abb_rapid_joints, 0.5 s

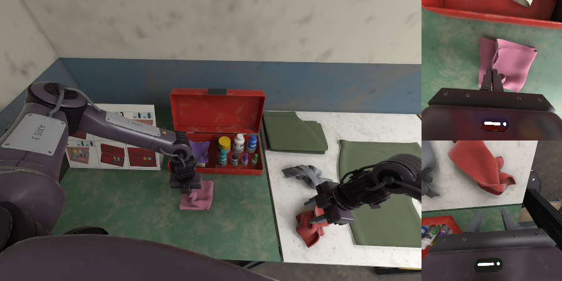R joints 83 62 -109 106 -59 3 27, 407 -237 133, -7 24 -97, -96 -26 0, 44. L joints 79 41 -123 100 -51 -15 -18, 390 197 41, 0 0 -100, 26 -96 0, 3. Torso joints 854. Base. Head 17 52. Camera 128 22 758, 59 18 -79, 30 -96 0
T_ROB_R: MoveAbsJ [82.8,61.5,-109.3,105.6,-59.3,3.0,26.9], vmax, fine, tool0;
T_ROB_R: g_MoveTo 43.7;
T_ROB_L: MoveAbsJ [79.2,41.2,-122.8,100.5,-51.5,-14.6,-18.2], vmax, fine, tool0;
T_ROB_L: g_MoveTo 2.7;
Set_torso [853.6];
Set_base [0.0,0.0,0.0];
Set_head [17.2,51.7];

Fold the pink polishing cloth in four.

T_ROB_L: MoveAbsJ [77.9,41.1,-123.3,99.0,-49.8,-14.9,-19.6], vmax, fine, tool0;
T_ROB_L: g_MoveTo 4.4;
Set_base [-0.1,0.0,0.0];
